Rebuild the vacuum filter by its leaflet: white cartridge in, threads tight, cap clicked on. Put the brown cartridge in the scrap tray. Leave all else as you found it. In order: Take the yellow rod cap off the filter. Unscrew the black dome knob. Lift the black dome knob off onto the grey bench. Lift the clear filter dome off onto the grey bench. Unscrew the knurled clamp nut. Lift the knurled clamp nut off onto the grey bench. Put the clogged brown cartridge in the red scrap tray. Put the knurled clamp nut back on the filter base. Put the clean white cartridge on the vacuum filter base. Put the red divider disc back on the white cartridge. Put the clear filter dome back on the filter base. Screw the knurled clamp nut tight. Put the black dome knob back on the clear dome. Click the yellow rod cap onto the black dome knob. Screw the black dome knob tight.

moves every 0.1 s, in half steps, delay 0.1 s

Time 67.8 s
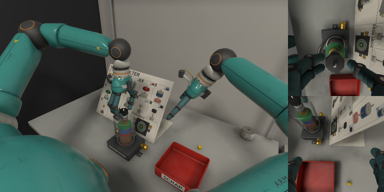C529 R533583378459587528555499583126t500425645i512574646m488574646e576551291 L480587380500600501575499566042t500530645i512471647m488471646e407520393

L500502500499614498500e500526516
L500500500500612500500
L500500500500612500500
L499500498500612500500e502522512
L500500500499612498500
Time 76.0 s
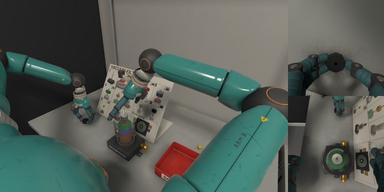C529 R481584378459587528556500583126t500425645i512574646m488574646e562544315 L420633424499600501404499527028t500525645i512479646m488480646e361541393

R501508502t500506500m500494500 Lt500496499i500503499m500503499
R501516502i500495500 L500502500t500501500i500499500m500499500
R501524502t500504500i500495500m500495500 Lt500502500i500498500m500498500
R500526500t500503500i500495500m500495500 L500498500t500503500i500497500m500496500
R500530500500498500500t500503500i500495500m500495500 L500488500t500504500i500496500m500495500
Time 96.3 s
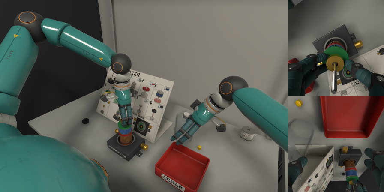C529 R536598361458587527445500417110t500435645i512562647m488563647e581563275 L480599380500600500465500594032t500525646i512475647m488477647e411514388

L502500499499612498500
L500500500500612500500e499524517
L503500500500612500500
L502500499499612498500
L500500500499612498500e494524515
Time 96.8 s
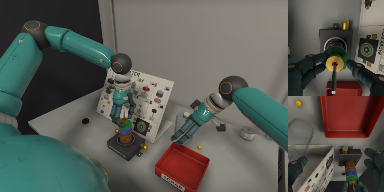C529 R536598361458587528445500417110t500435645i512562647m488563647e581563275 L480599380500600500572500569039t500528646i512473647m488472647e410521393

L500500500499612498500
L502500499499610498500
L500500497499612498500e498522513
L499500498500612500500
L499500498500614500500
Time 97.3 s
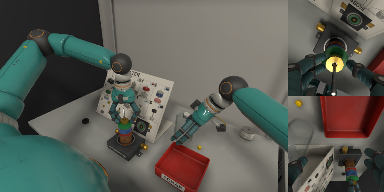C529 R536598361458587528445500417110t500435645i512562647m488563647e581563275 L480599380500600500596500473039t500528646i512473647m488472647e409528397

L500500500499612498500e498520510
L500500500499612498500
L499500498499612498500
L499500498499612498500e499520508
L498500501502612499500
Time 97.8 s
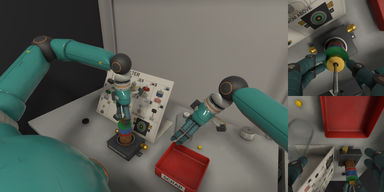C529 R536598361458587527445500417110t500435645i512562647m488563647e581563275 L480599380500600500523500403039t500528646i512473647m488472647e409534400

L500500500502612499500
L500500500500612500500e502516506
L498500501500612500500
L498500501500604500500
L500500500498564501500
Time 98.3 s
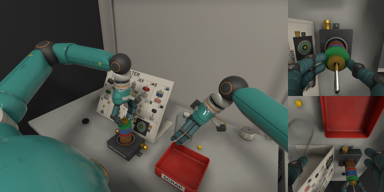C529 R536598361458587528445500417110t500435645i512562647m488563647e581563275 L480599380500600500427500432039t500528646i512473647m488472647e409539402

L500500500498522501500
L500500500500504500500
hold
Lt500496500i500505500m500505500
Lt500495500m500506500
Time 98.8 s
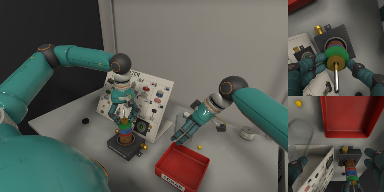C529 R536598361458587528445500417110t500435645i512562647m488563647e581563275 L479599380500600500410500456039t500528646i512473647m488472647e409541403

L500500500500498500500t500495500i500505500
Lt500495500i500505500m500506500
L500500500500498500500t500500499i500505500m500506500
L500500500500496500500t500501500i500505500m500506500
L500500500500494500500t500498499i500501499m500502499
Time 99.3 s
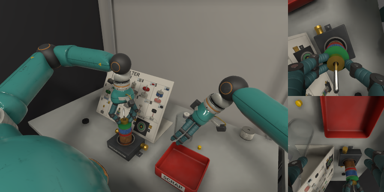C529 R536598361458587527445500417110t500435645i512562647m488563647e581563275 L479599380500600500411500454027t500524646i512479647m488479647e409541403

L500500500500488500500t500489498i500505498m500506498
L499500498500476500500t500481494i500511496m500512495e497490497
L500500500500440500500t500477491i500516494m500517493
L502500499500406500500m500518493
L502500499500390500500i500516494e499478493
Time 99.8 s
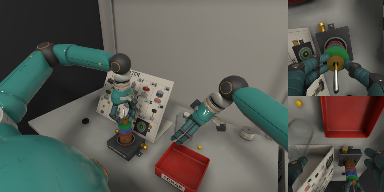C529 R536598361458587528445500417110t500435645i512562647m488563647e581562275 L479599380500600500425500434023t500522645i512481646m488480647e409539402

L502498499500388500500t500479491
L503500500500388500500
L503500500501386502500e504476489
L503500500501386502500
L503500500500388500500
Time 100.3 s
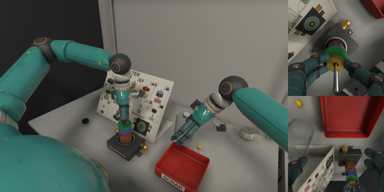C529 R536598361458587528445500417110t500435645i512562647m488563647e581563275 L480599380500600500508500400023t500521645i512482646m488480647e408534400

L503500500500388500500
L503500500500388500500e502474487
L503500500500388500500
L501500502501386502500
L501500502501388502500e504476486
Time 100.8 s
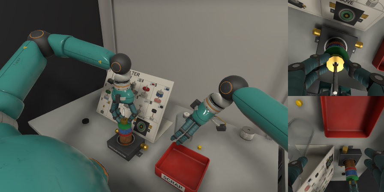C529 R536598361458587528445500417110t500435645i512562647m488563647e581562275 L480599380500600500591500459023t500521645i512482646m488480647e408528397

L501500502500386500500
L501500502500386500500
L501500502500388500500e504474483
L501500502501388502500
L501500502501388502500
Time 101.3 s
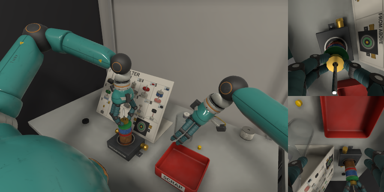C529 R536598361458587527445500417110t500435645i512562647m488563647e581563275 L480599380500600500574500567023t500521645i512481646m488480647e409522394

L500500503501386502500e504472480
L500500503500386500500
L498500501501386502500
L498500501501388502500e509470474
L500500500501388502500
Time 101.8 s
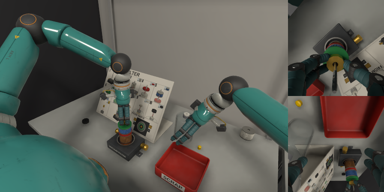C529 R536598361458587528445500417110t500435645i512562647m488563647e581562275 L480599380500600500478500597023t500521645i512481646m488480647e411514388

L500500500501394502500
L498502501500432500500
hold
hold
hold
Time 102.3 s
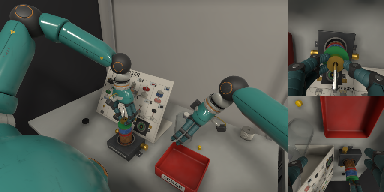C529 R536598361458587528445500417110t500435645i512562647m488563647e581563275 L480598380500600500419500559023t500521645i512481646m488480647e412509383

Lt500490497i500508498m500510497
L501500502500506500500t500501500i500501500m500501500
L501500502500516500500t500502500i500499500m500499500
L500502503500532500500t500502500i500497500m500497500
L500502503500566500500t500503500i500497500m500496500
L500500500500596500500t500505500i500494500m500494500
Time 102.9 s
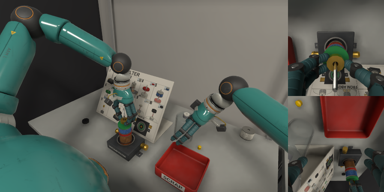C529 R536598361458587528445500417110t500435645i512562647m488563647e581563275 L480598380500600500427500569028t500524645i512479647m488478647e412510385

L502500499499608498500i500494500e494524521
L503500500499610498500
L503500500499612498500t500501500i500498500
L500500500500612500500
L500500500500612500500e496524517
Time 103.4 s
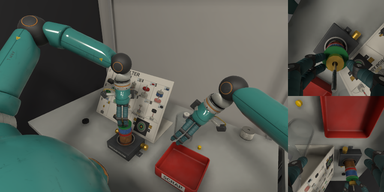C529 R536598361458587528445500417110t500435645i512562647m488563647e581563275 L480599380500600500516500599039t500528645i512472647m488472647e410517391

L502500499499610498500
L502500499499610498500
L502498499499612498500e498520513
L500500500500612500500
L500500500502610499500
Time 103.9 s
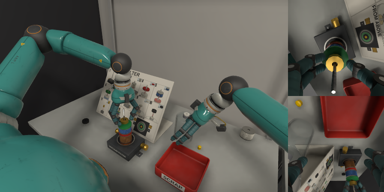C529 R536598361458587527445500417110t500435645i512562647m488563647e581563275 L480599380500600500594500535039t500528645i512472647m488472647e409524395

L499500498499610498500
L499500498499610498500e496520511
L500500497499612498500
L500500497500612500500
L500502500500612500500e502520509
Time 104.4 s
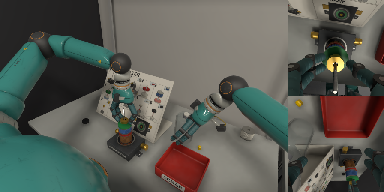C529 R536598361458587528445500417110t500435645i512562647m488563647e581563275 L480598380501600500584500446039t500528645i512472647m488472647e408530399

L500500500499612498500
L500500500499610498500
L497500500500610500500e499518508
L497500500500612500500
L498500501499612498500e500516506
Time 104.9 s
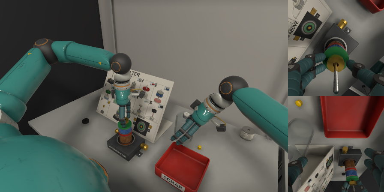C529 R536598361458587528445500417110t500435645i512562647m488563647e581563275 L480599380500600500485500401039t500528645i512472647m488472647e409536401

L501502502499612498500
L498500501500602500500
L500500500500564500500
L500498500500524500500
L500500500500504500500
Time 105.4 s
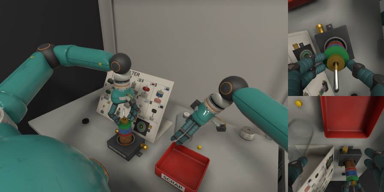C529 R536598361458587527445500417110t500435645i512562647m488563647e581563275 L479599380500600500413500451039t500528645i512472647m488472647e409541403

hold
Lt500496501i500505500m500505500
Lt500496501i500506500m500506500
L500500500500498500500t500495500
Lt500494500i500506500m500506500
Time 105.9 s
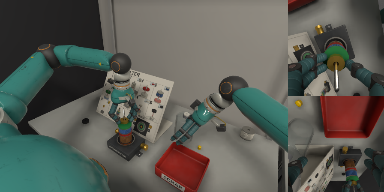C529 R536598361458587527445500417110t500435645i512562647m488563647e581562275 L479599380500600500412500452032t500525646i512476647m488476647e409541403

L500500500500498500500t500494500i500506500m500506500
L500500500500496500500t500499500i500506500m500506500
L500500500500496500500t500497499i500502499m500501499
L500500500500488500500t500489496i500507497m500507497
L500500500500474500500t500481493i500513495m500512495
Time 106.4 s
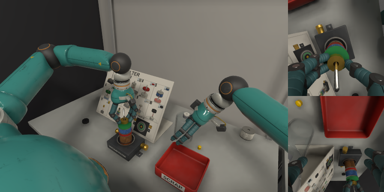C529 R536598361458587527445500417110t500435645i512562647m488563647e581562275 L479599380500600500414500449026t500524646i512480647m488481647e409541403

L502500499500440500500t500475490i500518494m500517494e499486496
L502500499500408500500t500477490i500517494
L502500499501392502500e499476493
L503500500501388502500
L504500499500388500500
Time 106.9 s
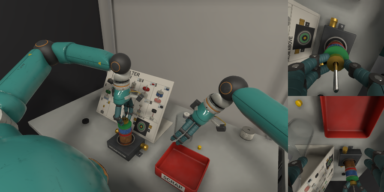C529 R536598361458587527445500417110t500435645i512562647m488563647e581563275 L479599380500600500470500405023t500521645i512480647m488482646e408537402

L503500500500388500500e498478491
L503500500500388500500
L504500502501388502500
L504500502500388500500e502480490
L504500502500388500500
